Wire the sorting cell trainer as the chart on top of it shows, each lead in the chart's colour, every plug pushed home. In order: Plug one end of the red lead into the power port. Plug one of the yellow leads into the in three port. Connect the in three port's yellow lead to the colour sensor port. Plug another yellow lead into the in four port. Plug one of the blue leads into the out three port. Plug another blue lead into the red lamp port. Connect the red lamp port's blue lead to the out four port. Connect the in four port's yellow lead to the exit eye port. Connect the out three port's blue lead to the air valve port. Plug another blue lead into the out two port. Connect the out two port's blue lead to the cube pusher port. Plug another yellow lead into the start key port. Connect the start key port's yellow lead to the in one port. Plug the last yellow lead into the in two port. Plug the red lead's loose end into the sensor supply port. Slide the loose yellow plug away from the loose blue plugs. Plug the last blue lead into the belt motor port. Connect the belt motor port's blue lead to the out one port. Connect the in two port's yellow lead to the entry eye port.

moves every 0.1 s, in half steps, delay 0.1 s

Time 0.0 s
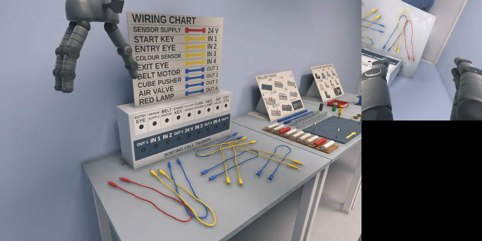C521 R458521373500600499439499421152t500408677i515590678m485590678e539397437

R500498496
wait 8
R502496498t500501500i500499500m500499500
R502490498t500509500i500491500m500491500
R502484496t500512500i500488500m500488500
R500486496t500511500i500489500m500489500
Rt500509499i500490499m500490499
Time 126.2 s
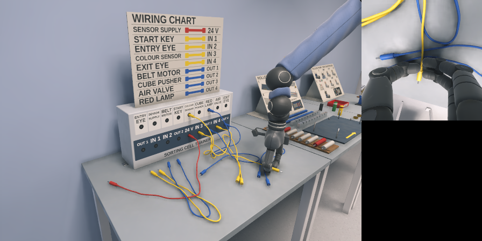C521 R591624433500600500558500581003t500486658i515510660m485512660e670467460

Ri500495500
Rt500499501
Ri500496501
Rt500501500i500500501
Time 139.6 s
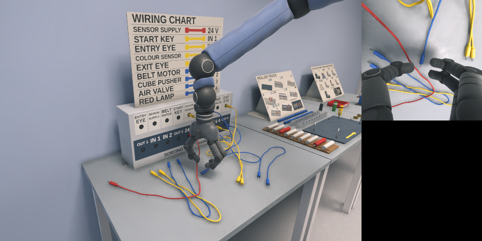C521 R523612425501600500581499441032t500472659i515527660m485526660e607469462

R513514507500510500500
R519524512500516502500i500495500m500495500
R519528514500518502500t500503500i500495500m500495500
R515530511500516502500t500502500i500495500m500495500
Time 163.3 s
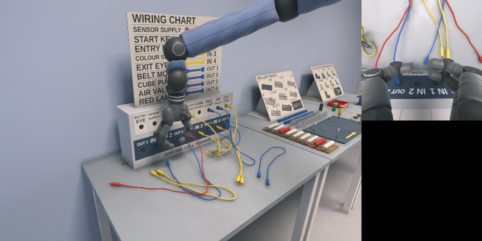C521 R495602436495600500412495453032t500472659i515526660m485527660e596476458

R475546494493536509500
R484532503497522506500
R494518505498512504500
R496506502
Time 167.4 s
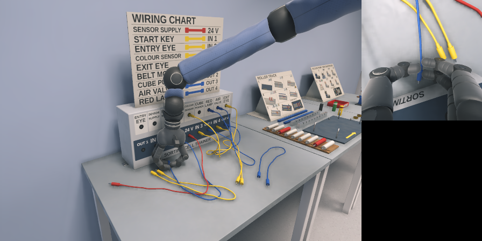C521 R490624437490599498403490478000t500487658i515508660m485511660e594489454

R500488496t500510495i500493496m500490495e500492502
R501474494t500506497i500496498m500493497e505484506
R505458491t500503499i500498499m500495498e507480507
R513438485t500502500i500499500m500496499e517472512
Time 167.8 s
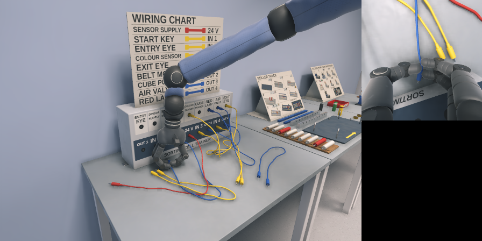C521 R490621436490599498403489478000t500488658i515507659m485511660e595486455

R524424480500498500500e524464516
R535410487502494498500
R546404496502490496500
R553402513502484496500t500503498
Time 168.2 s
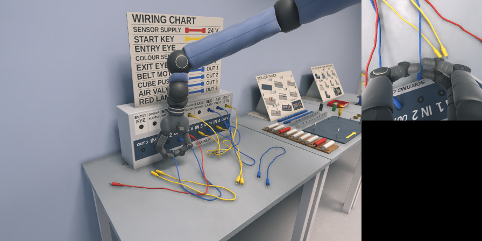C521 R496604434490599499404490475000t500487659i515508660m485511661e603476460

R559402527502480496500
R560402537502480496500e558438519
R564408540503480494500e560436517
R571420548503478494500
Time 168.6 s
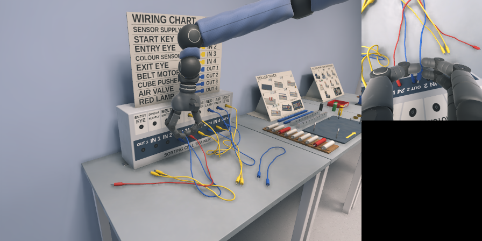C521 R508585440492600500408492462000t500487659i515508660m485511661e617463464

R577438551503478494500
R585460556503478494500
R588480562504478496500
R574500564504478496500e564490500
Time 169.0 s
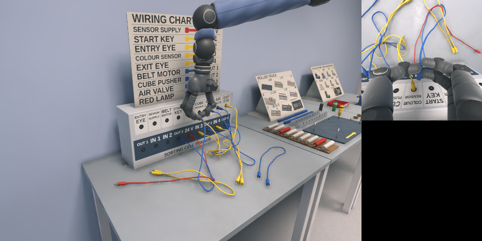C521 R524574452494600502415496448000t500487659i515508660m485511661e634457466

R550512562504480496500e536496499
R523520552504484496500e510504499
R505524538504490498500e500506500
R498520520504494500500e494508501
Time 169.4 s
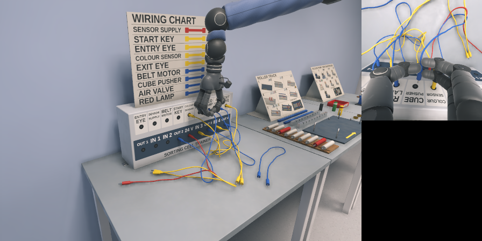C521 R533577465496600503423499437000t500487659i515508660m485511661e638457465

R497510506e496506500
R498502500502498500500e496510498
Re496506500
hold
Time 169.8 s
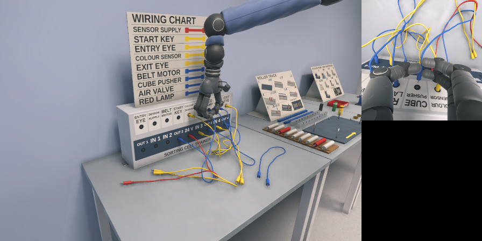C521 R533580467496600504424500435000t500487659i515508660m485511661e638457465

R502500496
hold
hold
hold
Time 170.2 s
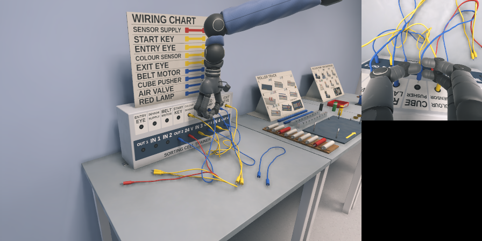C521 R533580467496600504424500435000t500487659i515508660m485511661e638458466

hold
hold
R500496498
R498496502
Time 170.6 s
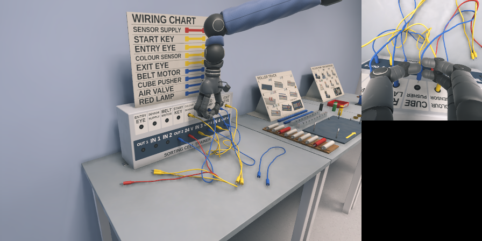C521 R533580467496600504424500435000t500487659i515508660m485511661e638458466

R494496505500498500500
R494496505
R494496505500498500500
R496496504
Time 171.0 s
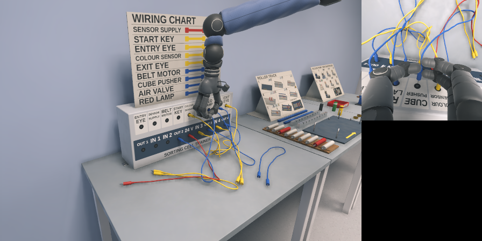C521 R532580468496600504425500434000t500487659i515508660m485511661e637458466

R496496504502498500500
R496496504
R494498505500498500500
R494502505
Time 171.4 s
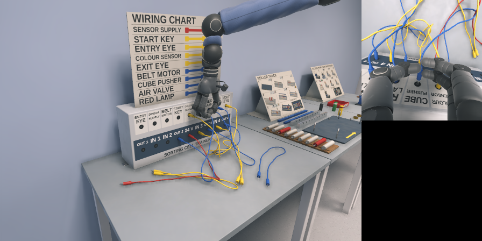C521 R531580470496600504425500433000t500487659i515508660m485511661e636458466

R494504505
R496500504
R496496504
R497494506
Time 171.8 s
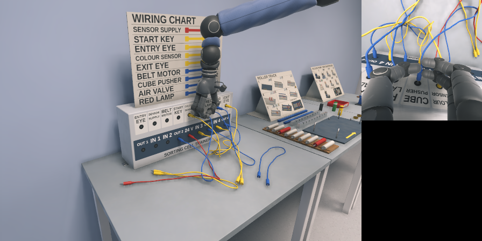C521 R530581471496600504426500433000t500487658i515508660m485511661e635458466

R495494509
R495494509
R495496507
Rm500495498
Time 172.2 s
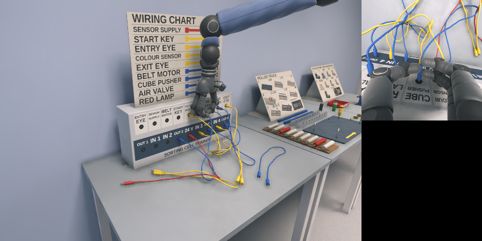C521 R530581472496600504426500433000t500487658i515508660m485511661e634458466

R500496496
Rt500504498i500497498
R500496498m500494497
Ri500496498
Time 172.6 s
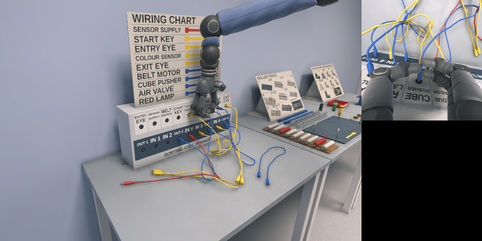C521 R529581472496600504426500433000t500487658i515508660m485511661e634458466

hold
Rt500506497m500493497
hold
Ri500496497m500493496
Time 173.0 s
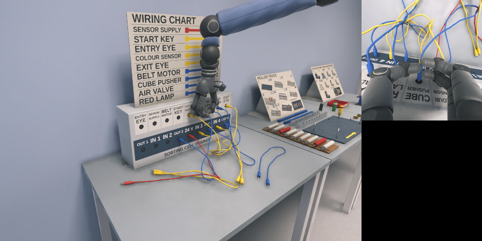C521 R529581472496600504426500433000t500488658i515507660m485511661e634458466

Rt500507496i500495497m500492496
R498494498
R496492498t500508496i500494497m500491496
R494492503t500508495m500491495
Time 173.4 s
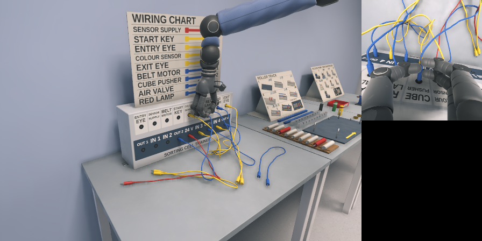C521 R529581472496600504426500433000t500488658i515507660m485511661e634458466

R491494507t500509495m500491495
R489494509i500494496m500490495
R487494511
R487494513t500510494i500493496
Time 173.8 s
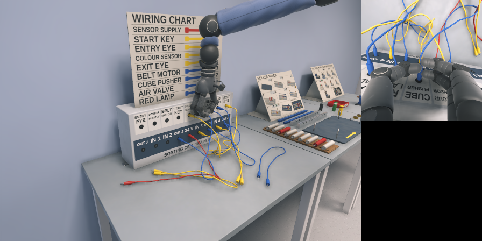C521 R529581473497600504426500433000t500488659i515506660m485510661e633458466

R491494511t500511493m500489494
R491494509502500502500
hold
Ri500492495m500488494
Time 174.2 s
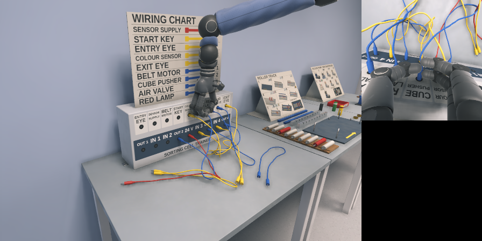C521 R528581474496600504426500433000t500488659i515506660m485510661e633459466

hold
Rt500512493i500491495
hold
Rt500513492m500487493
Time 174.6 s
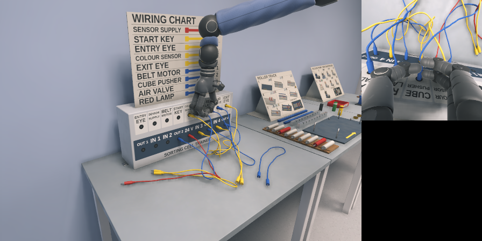C521 R528581474496600504426500433000t500489659i515505659m485510661e633459466

hold
Rt500514491i500490494m500486492
hold
Ri500491494
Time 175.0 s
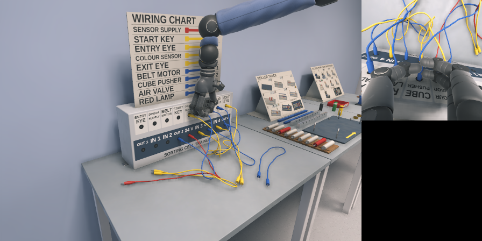C521 R528581474496600504426500433000t500489659i515505659m485510661e633459466

R491494507t500508494i500497496m500492495
R492494505t500498498i500507499m500501498
R494494503t500493500i500512500m500507499
R496492500t500492501i500512501m500507500
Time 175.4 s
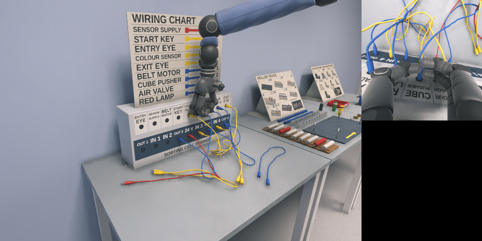C521 R528581474496600504426500433000t500488658i515508659m485511660e633459466

R496488500t500492502m500507501
R498484498t500493502i500503501m500503500
R495476494500498500500m500501500
R494470478498496500500t500501500
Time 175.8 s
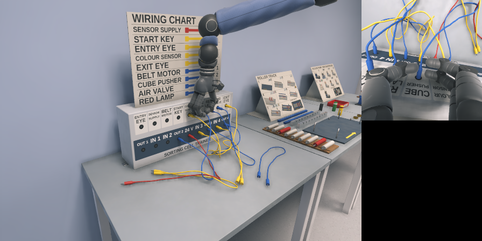C521 R528579474496600504426500433016t500479659i515518660m485518660e633458466

R484464455498492500500
R474466434498486500500t500496500i500506500m500506500
R462478413496482502500t500486500i500514500m500514500e470496501
R457492402494478503500t500482504i500522509m500522509e460500498
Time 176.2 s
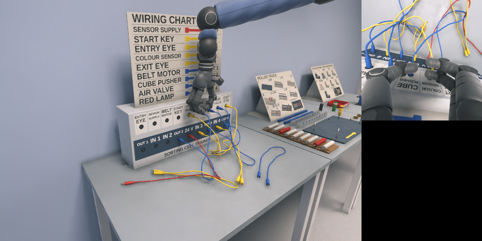C521 R524573464495600503431499427020t500478659i515520660m485520660e630456466

R457510398492478501500t500481513i500520516m500520516e449514497
R455526400492478501500t500485516i500513514m500513514e443522495
R459552401492476501500e443538493
R462560409492476503500t500496506i500504504m500504504e449540493
